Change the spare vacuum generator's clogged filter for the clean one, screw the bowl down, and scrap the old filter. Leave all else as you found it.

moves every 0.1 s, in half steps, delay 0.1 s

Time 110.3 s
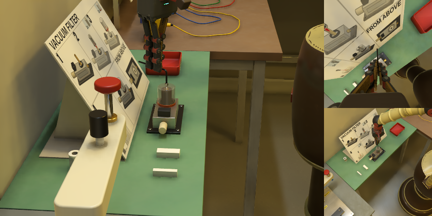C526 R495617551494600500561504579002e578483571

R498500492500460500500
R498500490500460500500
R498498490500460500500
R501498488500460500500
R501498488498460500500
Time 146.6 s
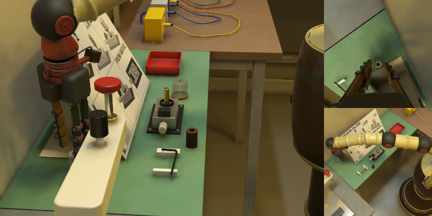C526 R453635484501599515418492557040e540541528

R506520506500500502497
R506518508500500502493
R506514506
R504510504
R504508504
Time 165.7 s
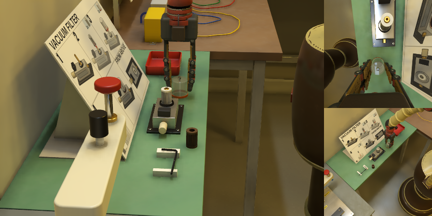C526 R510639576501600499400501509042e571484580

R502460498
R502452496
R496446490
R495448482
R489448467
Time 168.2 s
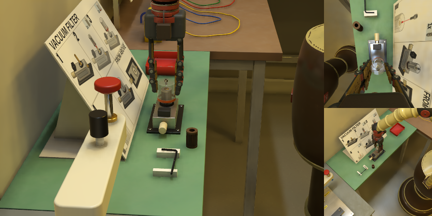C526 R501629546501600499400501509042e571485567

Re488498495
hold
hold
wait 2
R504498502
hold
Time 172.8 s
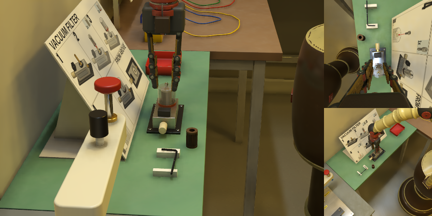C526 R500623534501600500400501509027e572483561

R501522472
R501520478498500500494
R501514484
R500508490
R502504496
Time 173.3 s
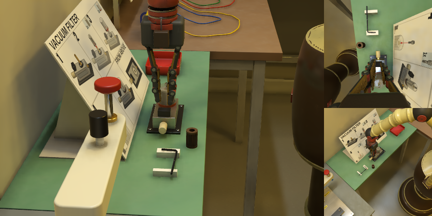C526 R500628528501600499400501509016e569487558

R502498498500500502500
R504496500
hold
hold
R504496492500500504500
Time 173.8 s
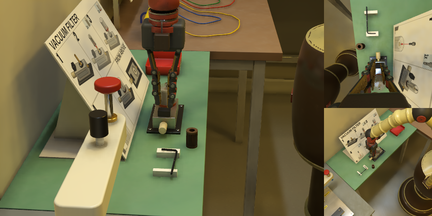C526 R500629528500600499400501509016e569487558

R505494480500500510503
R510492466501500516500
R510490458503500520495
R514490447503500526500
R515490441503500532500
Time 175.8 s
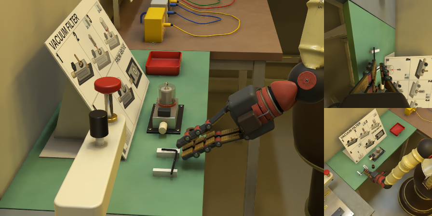C526 R512641489415551509449414505011e599518529

R498514502500500510500
R496506502500500506500
R498504504
hold
R502500502500500502500
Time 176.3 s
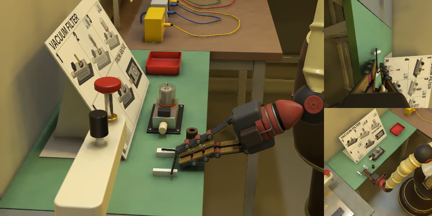C526 R511644489411545509455411504011e599522527

hold
hold
hold
R498496502
R496498502
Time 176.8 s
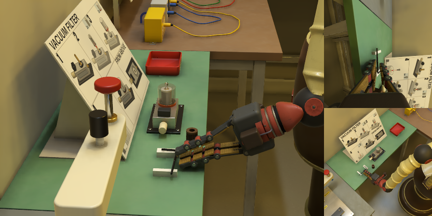C526 R511645489411544509456410504011e599523527

R494500502
R494502502
R492502502
R492500502
R496498502
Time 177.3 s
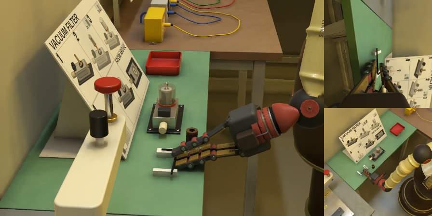C526 R509646489411544509456410504011e597524526

hold
hold
R504496502500500500489
hold
R502496502
hold
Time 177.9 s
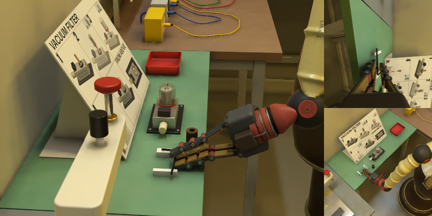C526 R509646489411544509456410504010e597524527

hold
hold
hold
hold
hold
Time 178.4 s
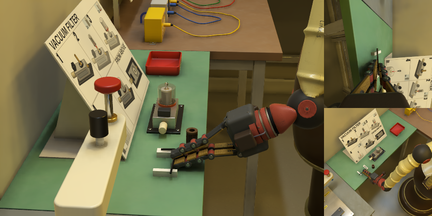C526 R508646489411544509456410504003e597524527

hold
R502492502
R502486502
R504480500
R504476500
R504470500498500496500
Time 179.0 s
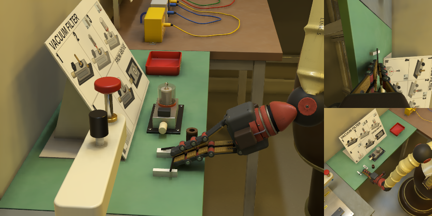C526 R509644489411544509456410504003e598522528

R502464504498500492500
R500456508499500480500
R497454514497500468500
R493450514496502462500
R493452516496502460500
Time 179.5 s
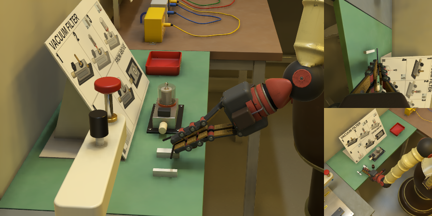C526 R508635491419558507442419505003e598507536

R493454516498500460500
R493458516498500460500
R491466520498500460500
R489472522496500460500
R489474526496500460500
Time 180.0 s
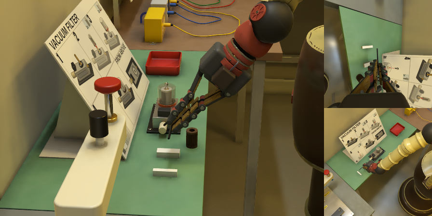C526 R506625495443582506419442507003e592490543

R489474526496502462500
R491474526498502462500
R491474526498500460500
R493474526496500460500
R493474528496500460500
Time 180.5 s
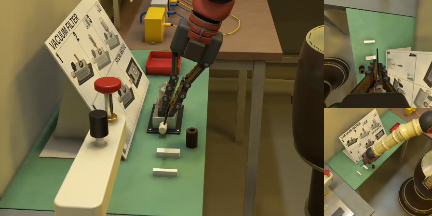C526 R502619501472596503404472509003e583483547

R496476538496498466500
R496478550495496474500
R499480564495496480500
R501478568495496484500
R501480562497496488500
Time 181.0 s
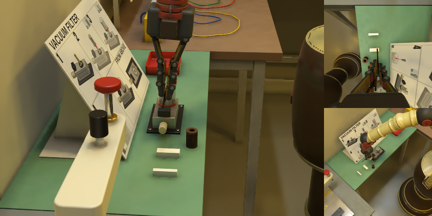C526 R501614513496600499400496508003e577482555

R500486552498498490500
R500490538498498492500
R501492528
R501492516500498498500
hold
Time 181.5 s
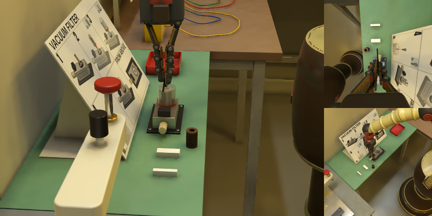C526 R500612523503600496400503506003e576481560

hold
hold
R504496506500496500500
R506498510500490500500
R509498514498484500500
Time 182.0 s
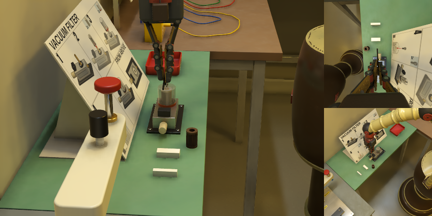C526 R500612524504600497400504504003e576481560

R511498519498480500500
R511498523498472500500
R511500527500468498500
R513500529500464498500
R513500531500464500500
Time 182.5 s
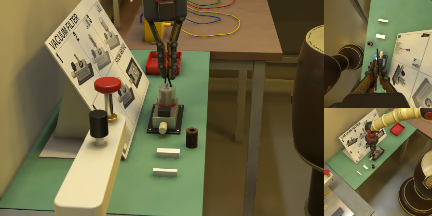C526 R502612529505600497402505482003e576480563

R515500531498464500500
R515498529498466500500
R513500525500466500500
R511502521500468500500
R511502517500470500500
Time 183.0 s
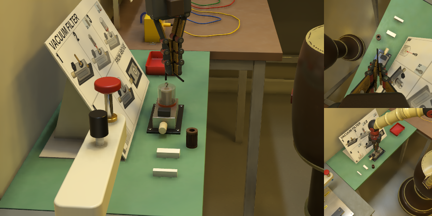C526 R504613536506600498412504453003e578479565

R509500514500470500500
R511500515500470500500
R511502515500470500500
R511502513500474500500
R510502510500480500500
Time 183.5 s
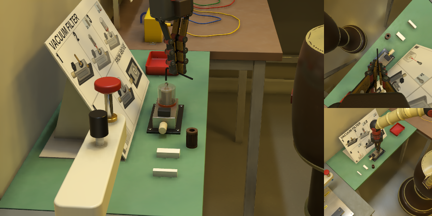C526 R506615539507600499427504432003e579478566

R506502506500488500500
R504500502500492500500
R504500502500494500500
R504498502500494500500
hold
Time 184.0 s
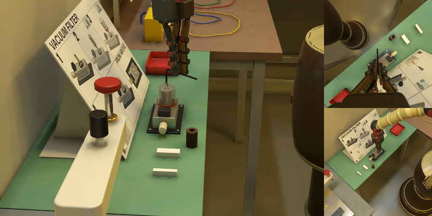C526 R507616540507600500434505425003e579478566

hold
hold
R504498502
hold
R502500502
hold
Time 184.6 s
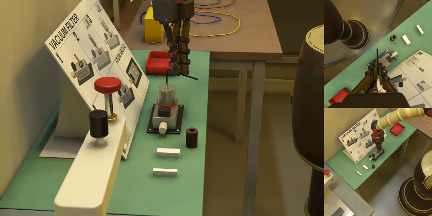C526 R507616541507600500435505424003e578478566

R502500500
R504500500
R504500500
R504500502500502502500
R502498502500502500500
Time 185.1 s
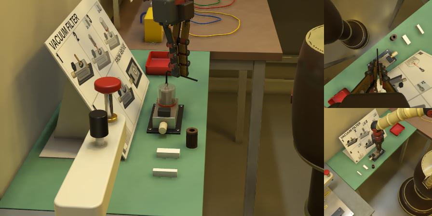C526 R507617540507600500435505424003e578479566

hold
hold
hold
R502498500500504502500
R502498500500508502500
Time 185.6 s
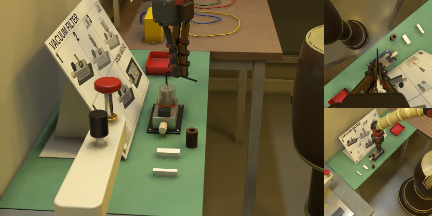C526 R507617540507600500434505425003e578479566

R500498498500512500500
R500498498500514500500
R498500498500520500500
R498500498500524500500
R496498498500532500500
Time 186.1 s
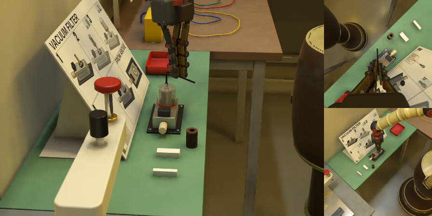C526 R506617540507600499425505434003e577479566

R494498498500538500500
R492498498500542500500
R490498498500542500500
R490498498500542500500
R490498498500542500500
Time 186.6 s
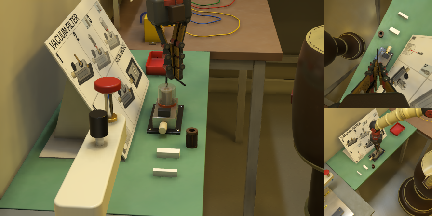C526 R504617538507600497408505462003e576480566

R490498500500542500500
R490498500500542502500
R492498502500542502500
R492498502500542502500
R492498502500542500500
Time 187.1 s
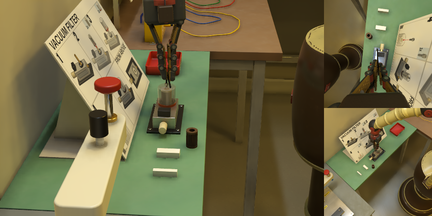C526 R501617538505600495400504497003e575481566

R490498504500540500500
R490498504500540500500
R490498504500542500500
R492500506500542500500
R492500506500540500500
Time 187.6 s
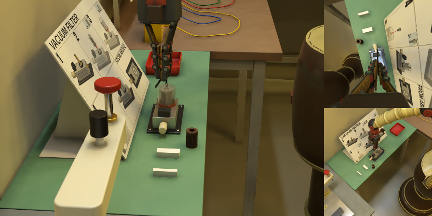C526 R498617538503600494406505533003e573481566

R492500508500540502500
R492500508500542502500
R492498510500542502500
R494498510500542500500
R494498510498540500500
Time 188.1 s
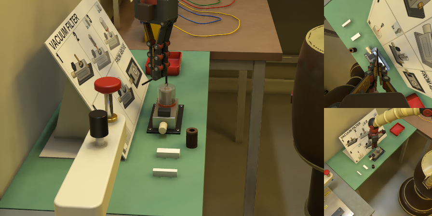C526 R496617540500600494423504564003e573482567

R496498510498540500500
R495498512500540502500
R495498512500542502500
R497498512500542502500
R497498514500542500500
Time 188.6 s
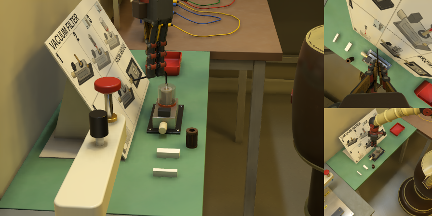C526 R494617542498600493450505587003e573482568

R497498514500540500500
R499498514500540500500
R499498514500540502500
R501498514500542502500
R501498512500542500500
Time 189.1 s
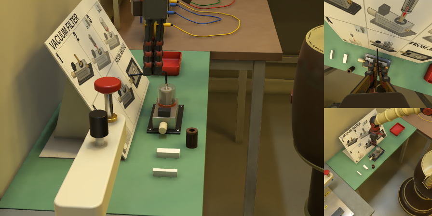C526 R493617545496600494484505599003e573481569

R501498512500540500500
R503498512500540500500
R503496512500542502500
R505496514502542502500
R505498514502540502500
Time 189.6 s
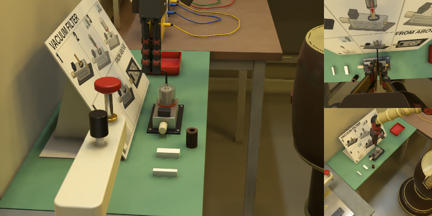C526 R493617548494600496520505598003e574481570

R505498514500540500500
R505498512500540500500
R507498512500542500500
R509498512502542502500
R509498512500542502500
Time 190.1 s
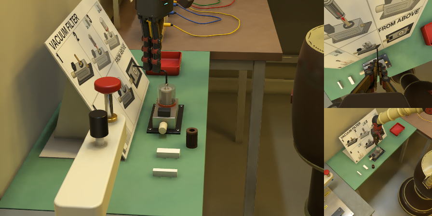C526 R494617550494600499553504585003e575480571

R510498510500538502500
R508498508500524500500
R504498504502510500500
hold
hold
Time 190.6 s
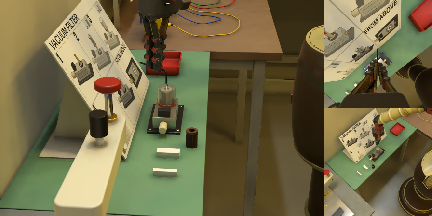C526 R495617552494600500570504571003e576479571

R506498506500514502500
R510498508500530502500
R512498511502540502500
R512498509502542500500
R512498509502542500500
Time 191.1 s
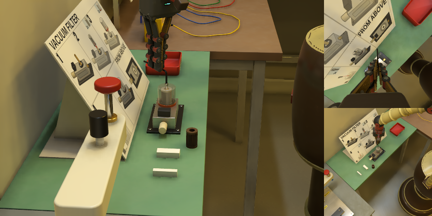C526 R497617553493600502583505555003e577479571

R514498509500542500500
R514498509500542502500
R514496507502542502500
R514496507502540500500
R514496505502540500500
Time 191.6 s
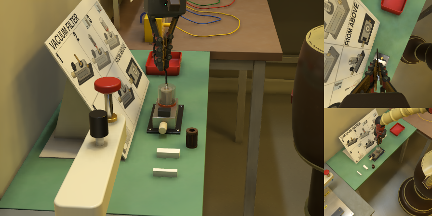C526 R499617554494600504597505522003e578478572

R514496505502542500500
R514496503502542500500
R514496503502540500500
R514494501500540500500
R514494499500542500500
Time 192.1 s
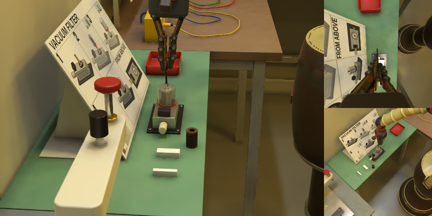C526 R502618554496600505599504487003e580478571

R514494499502542500500
R514494497502542500500
R514494497500540500500
R514496495500540500500
R512496495500542502500
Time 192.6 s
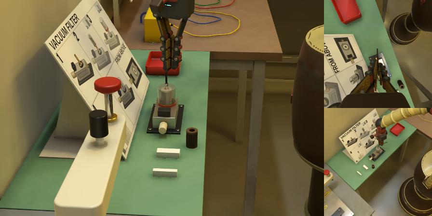C526 R505618553499600507588504453003e581477571

R512496493500542502500
R512496493500540500500
R510496492500536500500
R508496494498530500500
R508496496498522502500
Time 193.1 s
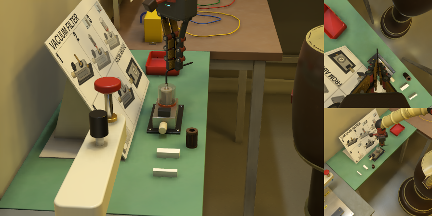C526 R507617552501600508567505426003e581477570

R506496498500516500500
R504496498500510500500
hold
hold
hold
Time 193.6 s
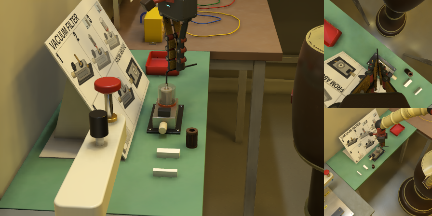C526 R508617551502600507559504420003e581477570

hold
R502494500
R500494500
R500492498
R498492498
hold
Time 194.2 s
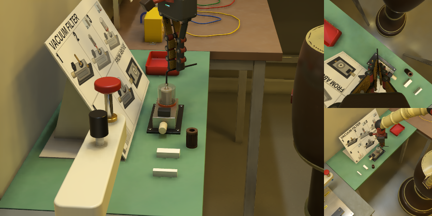C526 R508617551503600507559504420003e581477569

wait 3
R498496500
hold
R496494498
hold
hold
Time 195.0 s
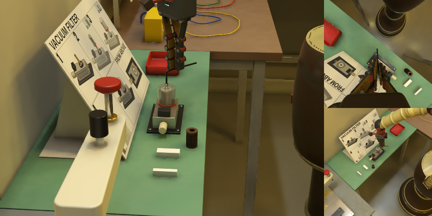C526 R507617551503600507559504420003e580478569

hold
R500494500
R500492500
R500490500
R502486500
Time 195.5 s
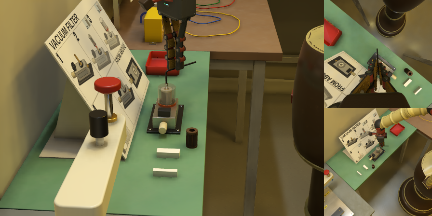C526 R507617550503600507559504420003e581477569

hold
R502490500
hold
hold
R502496502500494500500e490496498
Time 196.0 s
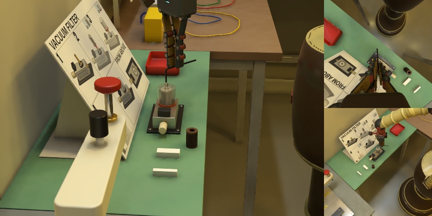C526 R507615550502600507559504420003e582477570

R504494504500488502500
R504492506498480502500
R508492508498476502500
R506488508498468502500
R506488508498464502500
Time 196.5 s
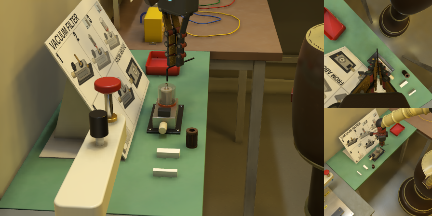C526 R507614551499600506573504431003e583475571

R506492504498460500500
R508496498500460500500
R508500494500460500500
R508500494500460500500
R508500494500458500500
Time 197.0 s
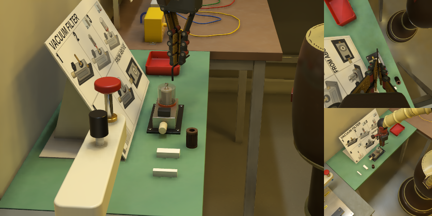C526 R509614551498600505592504460003e585474571

R508498494500458500500
R506498496500460500500
R506498496500460500500
R506498496500460500500
R508498494500460500500
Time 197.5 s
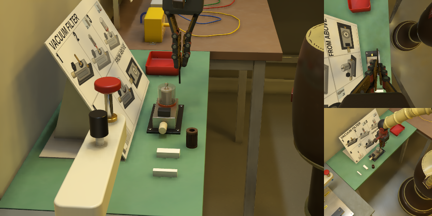C526 R510615549496600504600504495003e586474571

R508498494498460500500
R508498494498460500500
R508498494500460500500
R508498494500460500500
R508500492500458500500
